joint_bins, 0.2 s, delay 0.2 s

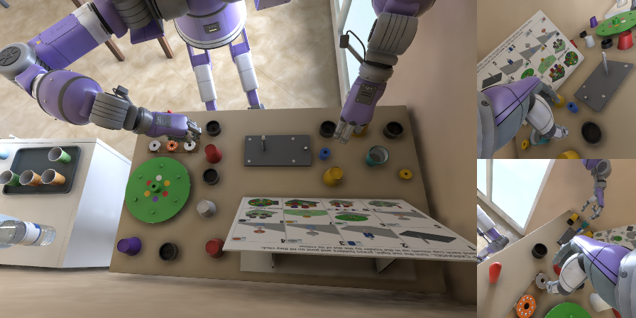R joints 124 70 -91 124 111 -58 -37, 405 -153 79, 0 0 -100, 9 100 0, 39, tips 16 20 124, 23 74 125, 6 75 125, -10 40 65. L joints -2 112 32 113 105 -41 -1, 507 270 116, -1 1 -100, -82 57 1, 53, tips 15 -13 124, 24 -80 125, 6 -81 125, -10 -40 67. Torso joints 311. Camera 782 16 721, -39 -4 -92, 20 97 -13

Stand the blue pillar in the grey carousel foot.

128 128 128 128 128 128 128 122 128 128 128 128 128 128 128 128 128 128 128 128 117 137 133 122 133 133 124 140 128 128 128 128 128 128 128 128 128 128 128 128 128
